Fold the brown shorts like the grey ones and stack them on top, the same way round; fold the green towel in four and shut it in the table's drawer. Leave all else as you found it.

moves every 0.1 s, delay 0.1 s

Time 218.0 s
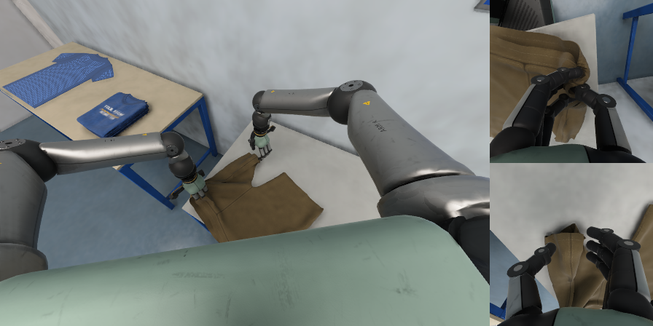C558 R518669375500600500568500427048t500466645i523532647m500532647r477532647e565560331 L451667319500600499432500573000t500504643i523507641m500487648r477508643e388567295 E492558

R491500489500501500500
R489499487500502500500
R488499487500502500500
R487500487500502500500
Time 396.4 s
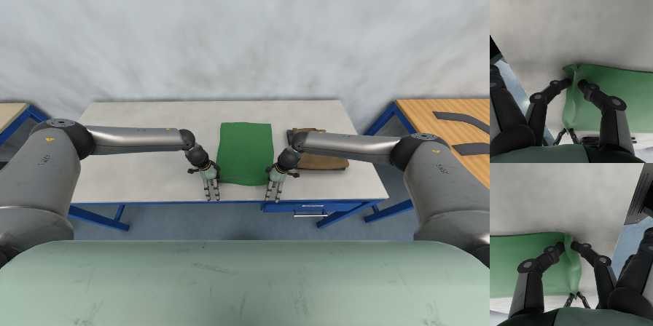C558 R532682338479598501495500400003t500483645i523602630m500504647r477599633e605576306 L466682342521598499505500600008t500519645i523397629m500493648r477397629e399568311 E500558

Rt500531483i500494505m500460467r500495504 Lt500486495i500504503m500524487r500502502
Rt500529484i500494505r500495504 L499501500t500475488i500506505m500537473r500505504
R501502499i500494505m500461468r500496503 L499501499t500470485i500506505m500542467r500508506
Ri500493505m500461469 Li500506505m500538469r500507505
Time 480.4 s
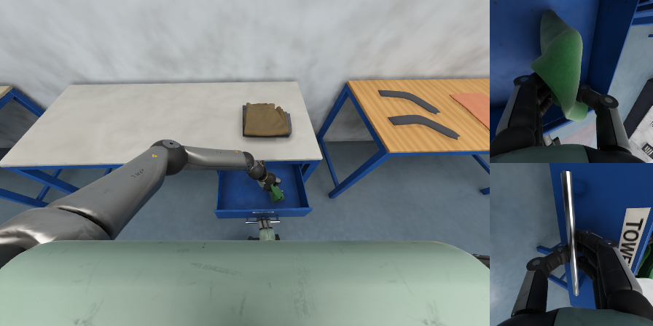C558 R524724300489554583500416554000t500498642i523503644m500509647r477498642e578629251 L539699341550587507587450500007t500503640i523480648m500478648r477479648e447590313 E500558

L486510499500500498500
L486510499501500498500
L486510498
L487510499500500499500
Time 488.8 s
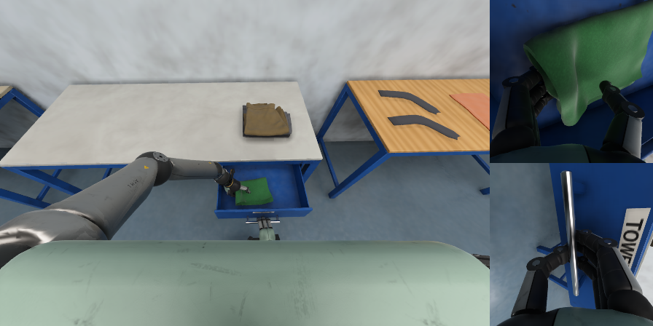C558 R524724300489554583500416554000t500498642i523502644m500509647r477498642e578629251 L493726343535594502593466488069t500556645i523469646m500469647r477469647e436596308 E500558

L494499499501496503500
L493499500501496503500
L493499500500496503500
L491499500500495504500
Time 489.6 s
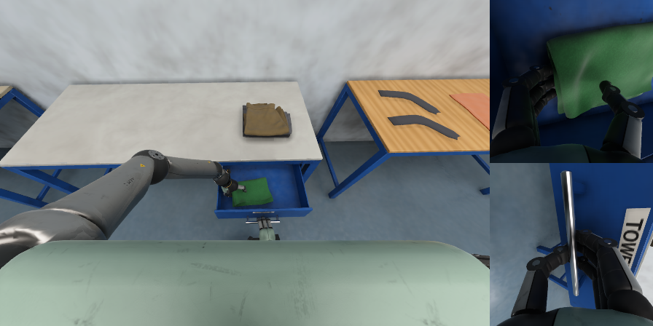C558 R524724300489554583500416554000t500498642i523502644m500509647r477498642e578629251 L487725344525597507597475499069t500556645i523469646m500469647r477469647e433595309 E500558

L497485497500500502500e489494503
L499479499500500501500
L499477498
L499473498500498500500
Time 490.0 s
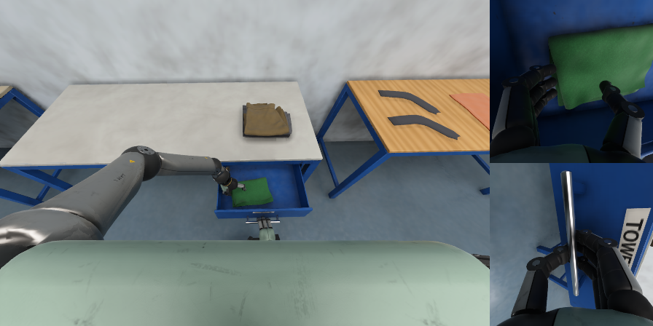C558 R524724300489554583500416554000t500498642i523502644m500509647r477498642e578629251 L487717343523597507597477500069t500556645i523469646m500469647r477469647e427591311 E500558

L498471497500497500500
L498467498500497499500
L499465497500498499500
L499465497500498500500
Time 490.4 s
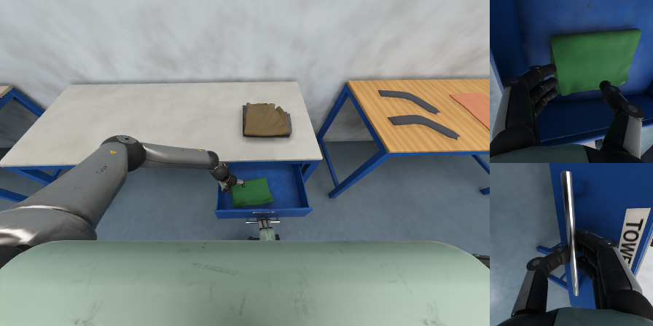C558 R524724300489554583500416554000t500498642i523502644m500509647r477498642e578629251 L486703343523597509597476504069t500556645i523469646m500469647r477469647e418582313 E500558

L500466496500497500500
L499468496499496499500
L497470496499496498500
L494472495498493498500
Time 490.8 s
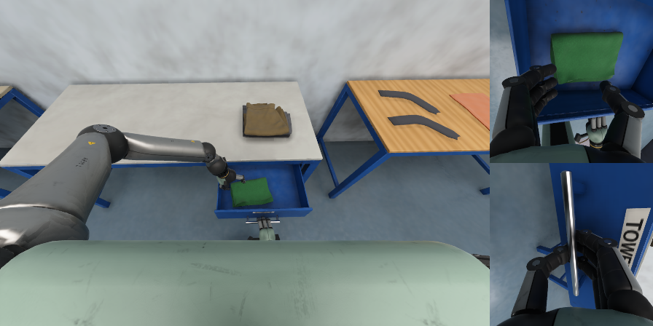C558 R524724300489554583500416554000t500498642i523502644m500509647r477498642e578629251 L485689341524597510596475510069t500556645i523469646m500469647r477469647e411575314 E500558

Ri500494497 L490475494497490498500
L486477494497489497500
L481478492496489497500
L477479491497490497500
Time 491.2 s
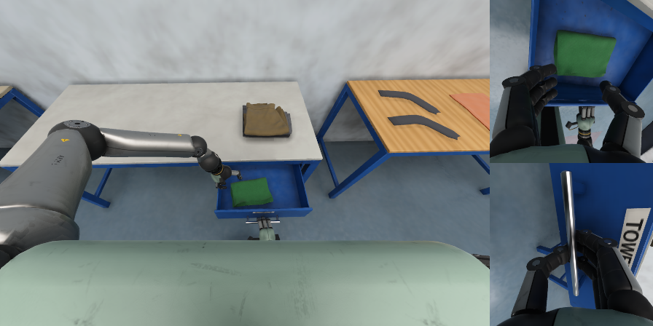C558 R524724300489554583500416554000t500498642i523502644m500509647r477498642e578629251 L480679339526596509592473526069t500556645i523469646m500469647r477469647e401570311 E500558

L474479491497490497500
L472481490497490497500
L471482490497491497500
L471484490497492498500
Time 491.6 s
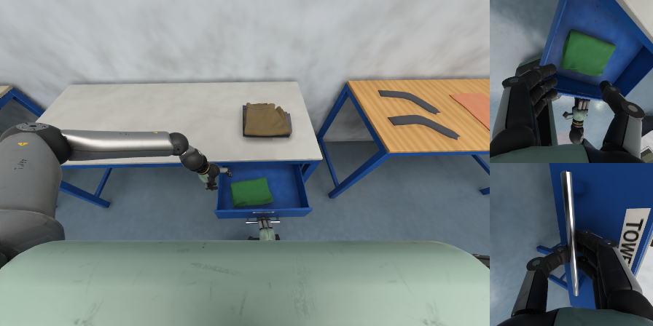C558 R524724300489554583500416554000t500498642i523502644m500509647r477498642e578629251 L468671335529595509586470541069t500556645i523469646m500469647r477469647e387565303 E500558

L471485490497492498500e476487481
L471486490498492498500
L471487490498493498500
L472488491498493498500
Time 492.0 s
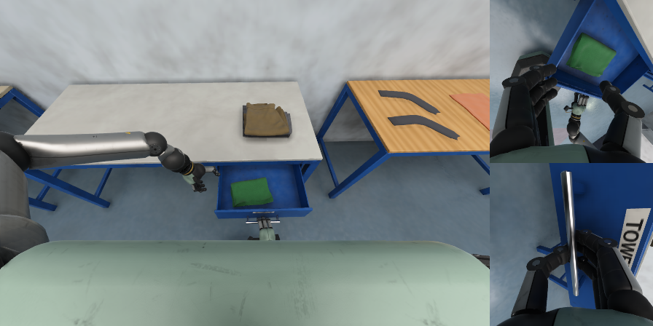C558 R524724300489554583500416554000t500498642i523502644m500509647r477498642e578629251 L455665331531595509580469552069t500556645i523469646m500469647r477469647e376560293 E500558

L474489491498493498500
L476490491498494498500
L479492492498495499500
L488495495
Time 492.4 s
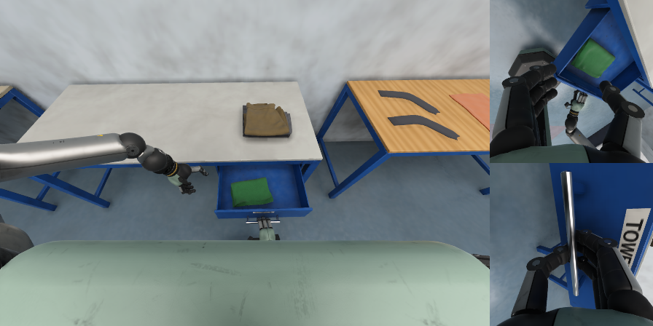C558 R524724301489554583500416554000t500498642i523502644m500509647r477498642e578629252 L445661328532594509573469560069t500556645i523469646m500469647r477469647e368557283 E500558

hold
hold
hold
L500499499
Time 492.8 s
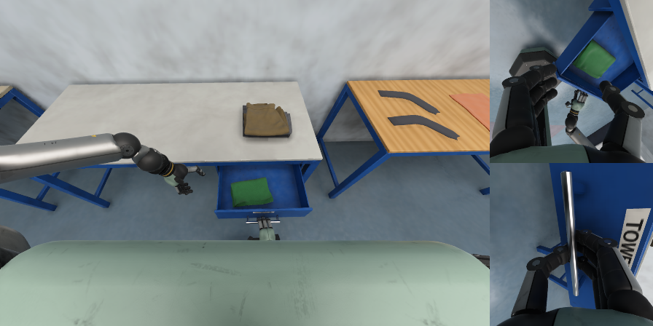C558 R524724301489554583500416554000t500498642i523502644m500509647r477498642e578629251 L444661328532594509573469561069t500556645i523469646m500469647r477469647e368556282 E500558

hold
R497495501t500522486i500492496
R497495505
R497495511r500496498
R497495515
R498495519t500522486
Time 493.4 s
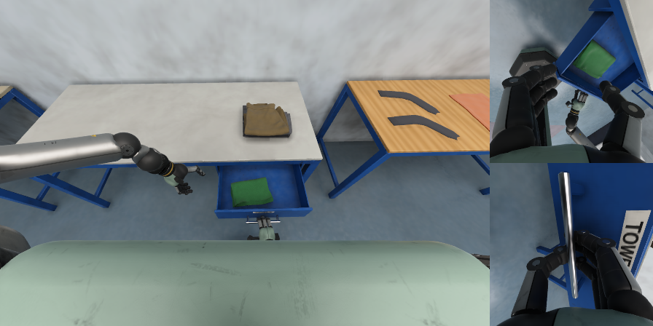C558 R524724303489554583499416555000t500498642i523496641m500509647r477495641e578629253 L444661328532594509573469561069t500556645i523469646m500469647r477469647e368556283 E500558

R499495522m500482492
R499495523
R499495524
R499495525m500481491
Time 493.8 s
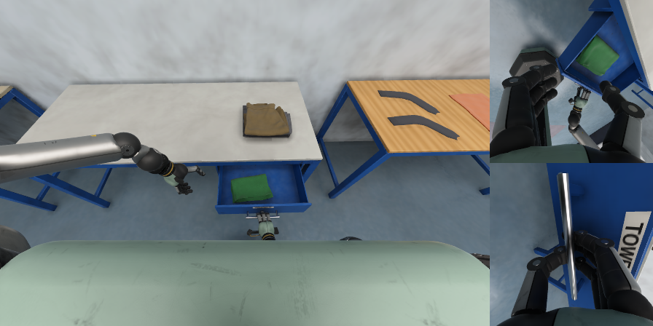C558 R524724311489554583499416554000t500499642i523496641m500509647r477494640e579628257 L444661328532594509573469561069t500556645i523469646m500469647r477469647e368556283 E500558

R499494526
R499494528
R499494529
R499494529499501501500
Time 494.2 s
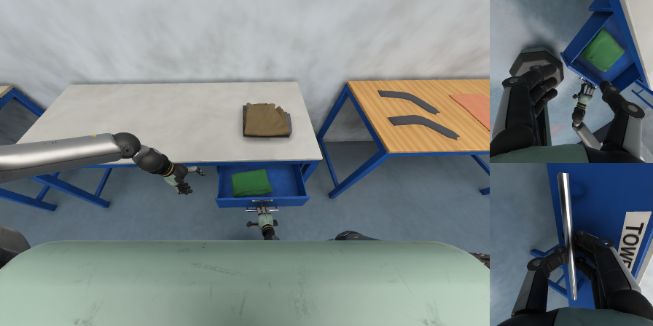C558 R524724321489554583499416554000t500499642i523496641m500509647r477494640e579627261 L444661328532594509573469561069t500556645i523469646m500469647r477469647e368556283 E500558

R500494529
R500494529
R500494529
R500494529
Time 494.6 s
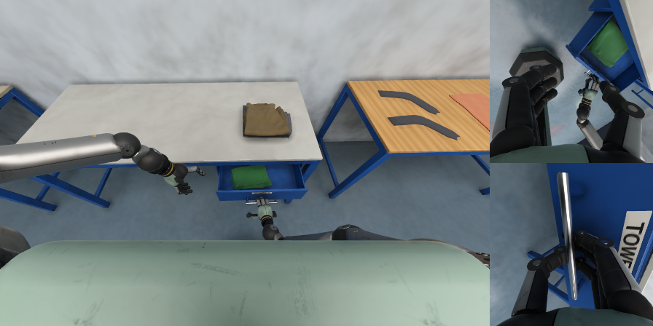C558 R523724331489555583500417555000t500499642i523495641m500509647r477494640e578626265 L444661328532594509573469561069t500556645i523469646m500469647r477469647e368556282 E500558

R500494528
R500494527
R500493527
R500493526
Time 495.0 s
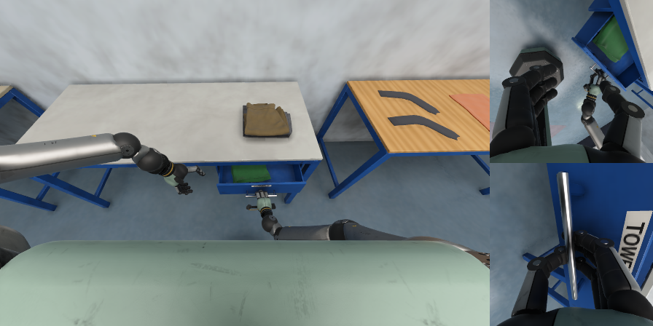C558 R523725341489555583500417555000t500499642i523495641m500509647r477494640e576625268 L444661328532594509573469561069t500556645i523469646m500469647r477469647e368556282 E500558

R500494524
R501493523
R501493521
R501493519
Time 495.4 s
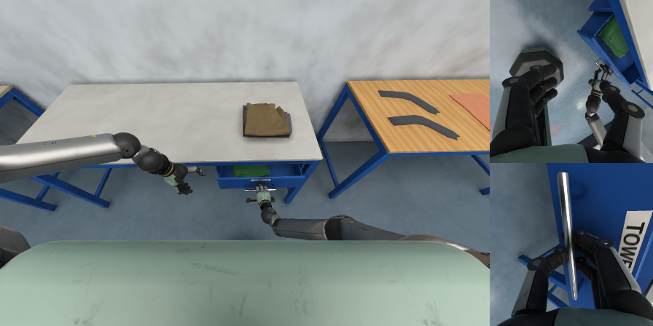C558 R523725350489555583500417555000t500499642i523495640m500509647r477494640e573624271 L444661328532594509573469561069t500556645i523469646m500469647r477469647e368556282 E500558

R501493517
R501493513
hold
R501493505
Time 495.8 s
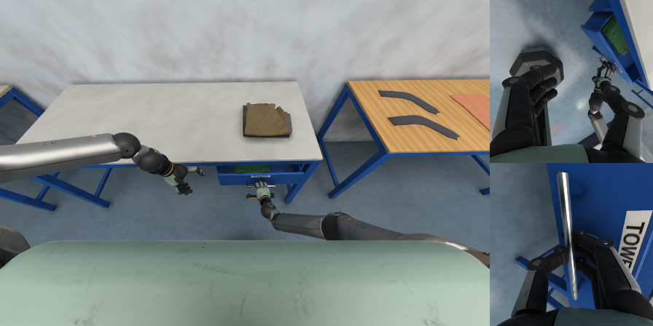C558 R523725354489555583500417555000t500499642i523495641m500509647r477494640e572624272 L444661328532594509573469561069t500556645i523469646m500469647r477469647e368556282 E500558

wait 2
R501493505
R501493506
R501493507
R501493508
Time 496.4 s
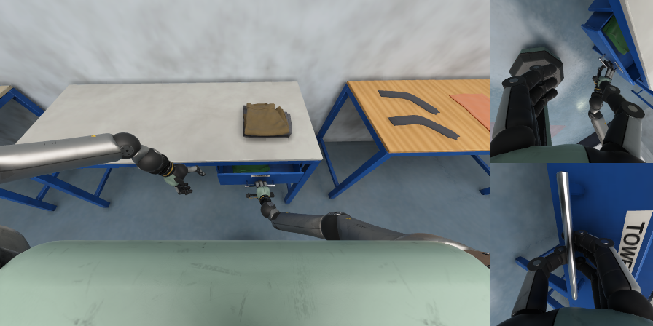C558 R523725355489555583500417555000t500499642i523495640m500509647r477494640e571624272 L444661328532594509573469561069t500556645i523469646m500469647r477469647e368556282 E500558

R501493508
R501493508
R501493508
R502493508
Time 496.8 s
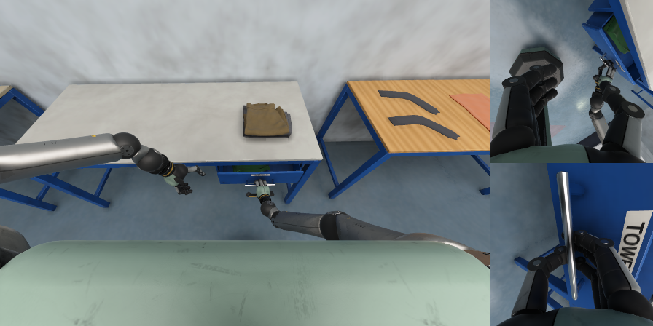C558 R523725356489555583500417555000t500499642i523495640m500509647r477494640e570624273 L444661328532594509573469561069t500556645i523469646m500469647r477469647e368556282 E500558

R502493508
R501493507
R501493507
R501493507
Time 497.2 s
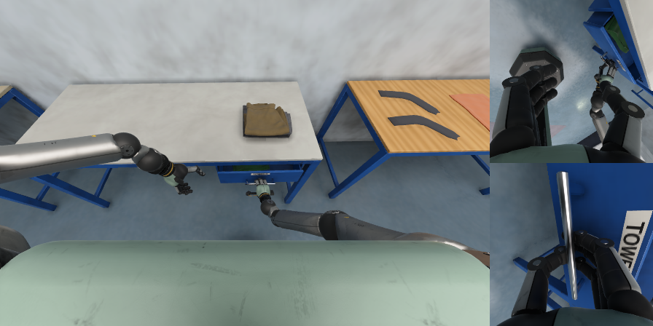C558 R523725358489555583500417555000t500499642i523495640m500509647r477494640e570624273 L444661328532594509573469561069t500556645i523469646m500469647r477469647e368556282 E500558

R502493508
R502493508
R502493508
R501493507
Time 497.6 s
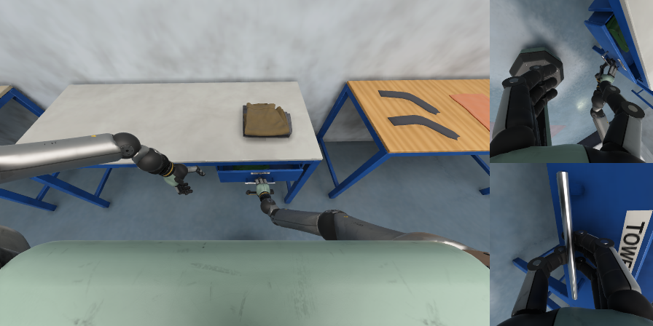C558 R523725359489555583500417555000t500499642i523495640m500509647r477494640e569624274 L444661328532594509573469561069t500556645i523469646m500469647r477469647e368556282 E500558

R501493507
R502493507
R502493508
R502493508
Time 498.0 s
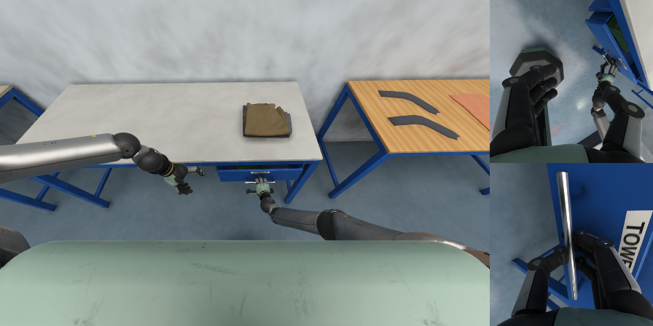C558 R523725361489555583500417555000t500499642i523495640m500509647r477494640e568623274 L444661328532594509573469561069t500556645i523469646m500469647r477469647e368556282 E500558

R502493508
R502493508
R502493508
R502493508
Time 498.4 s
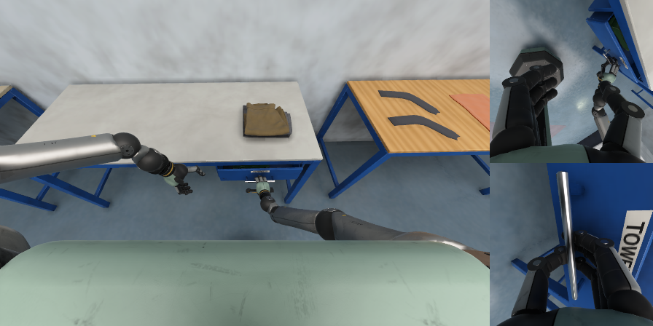C558 R523725362489555583500417555000t500499642i523495640m500509647r477494640e567623275 L444661328532594509573469561069t500556645i523469646m500469647r477469647e368556282 E500558

R502493508
R502493508
R502493508
R502493508
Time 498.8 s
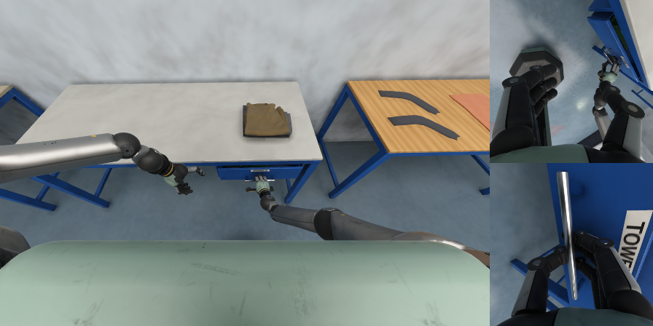C558 R523725364489555583500417555000t500499642i523495640m500509647r477494640e566623275 L444661328532594509573469561069t500556645i523469646m500469647r477469647e368556282 E500558

R502493508
R502493508
hold
hold
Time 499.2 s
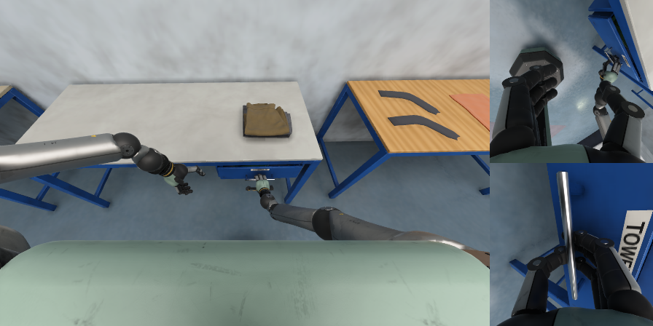C558 R523725365489555583500417555000t500499642i523495640m500509647r477494640e565623276 L444661328532594509573469561069t500556645i523469646m500469647r477469647e368556282 E500558

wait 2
R502493505
R502493506
R502493507
R502493507
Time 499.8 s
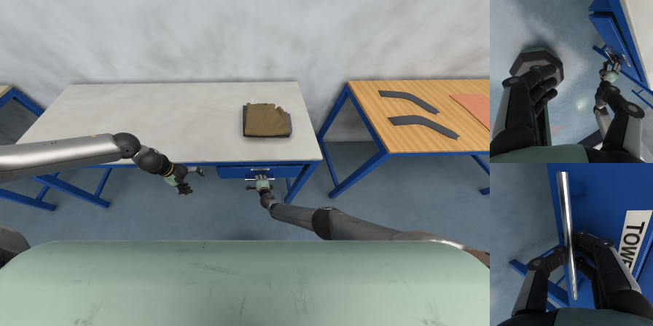C558 R523725366489555583500417555000t500499642i523495640m500509647r477494640e564623276 L444661328532594509573469561069t500556645i523469646m500469647r477469647e368556282 E500558

R502493507
R502493506
R502493506
R502493507
